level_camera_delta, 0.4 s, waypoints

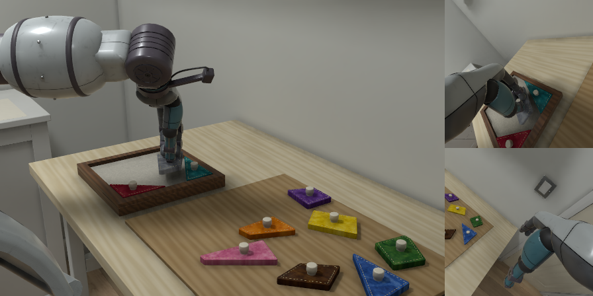R 303 187 441, 0 100 0, 73 0 68, 119, tips 21 -13 152, 30 130 154, 6 130 155. L -113 394 1018, 0 100 0, 7 0 -100, 6, tips 21 -44 153, 34 -67 154, 9 -73 154. Base. Camera 476, 0 36 93, 100 1 0

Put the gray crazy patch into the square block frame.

R500500500t500500500 L504508496500493500496t500497499i500499501m500502499 B500500500
